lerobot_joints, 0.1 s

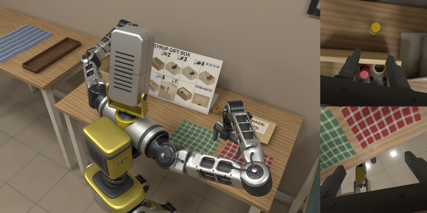R joints 136 71 -120 128 -71 93 -126, 320 -278 191, 0 0 -100, 0 -100 0, 110. L joints 81 67 -61 62 77 -89 0, 514 559 175, 30 5 -95, 14 -99 0, 47. Torso joints 352. Base. Camera -434 -689 1150, 50 54 -67, 73 -68 0
{"right_j1.pos": 136.3, "right_j2.pos": 71.2, "right_j3.pos": -120.4, "right_j4.pos": 128.5, "right_j5.pos": -70.7, "right_j6.pos": 92.6, "right_j7.pos": -126.1, "right_grip.pos": 100, "left_j1.pos": 81.1, "left_j2.pos": 67.5, "left_j3.pos": -60.8, "left_j4.pos": 62.0, "left_j5.pos": 76.7, "left_j6.pos": -89.0, "left_j7.pos": -0.2, "left_grip.pos": 43, "t1.pos": 352.0, "forward.pos": 0.0, "left.pos": 0.0, "turn_left.pos": 0.0}

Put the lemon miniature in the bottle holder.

{"right_j1.pos": 136.4, "right_j2.pos": 71.2, "right_j3.pos": -120.3, "right_j4.pos": 128.5, "right_j5.pos": -70.7, "right_j6.pos": 92.6, "right_j7.pos": -126.1, "right_grip.pos": 100, "left_j1.pos": 80.5, "left_j2.pos": 64.0, "left_j3.pos": -61.3, "left_j4.pos": 58.7, "left_j5.pos": 72.3, "left_j6.pos": -85.4, "left_j7.pos": 8.6, "left_grip.pos": 49, "t1.pos": 352.0, "forward.pos": 0.0, "left.pos": 0.0, "turn_left.pos": 0.0}
